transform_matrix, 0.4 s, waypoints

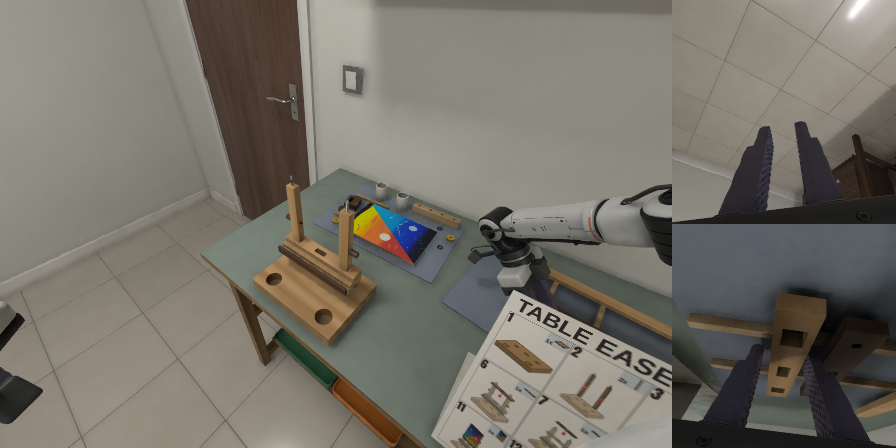R 294 -594 811, -64 -29 -71, 41 -91 0, 43. L 386 307 1013, 27 36 -90, -92 36 -13, 24. Base. Head -20 40. Camera 150 -29 1379, 72 -26 -64, -34 -94 0
right matrix: 0.646 0.410 -0.644 0.294 0.290 -0.912 -0.290 -0.594 -0.706 0.001 -0.708 0.811; gripper: 0.043
left matrix: -0.279 -0.922 0.267 0.386 -0.861 0.364 0.357 0.307 -0.426 -0.131 -0.895 1.013; gripper: 0.024
base: 0.000 0.000 0.000
head: -0.350 0.697

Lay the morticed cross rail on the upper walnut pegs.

right matrix: 0.647 0.410 -0.643 0.294 0.290 -0.912 -0.290 -0.594 -0.705 0.001 -0.709 0.811; gripper: 0.003
left matrix: -0.279 -0.922 0.268 0.386 -0.860 0.364 0.357 0.307 -0.427 -0.131 -0.895 1.013
head: -0.347 0.698
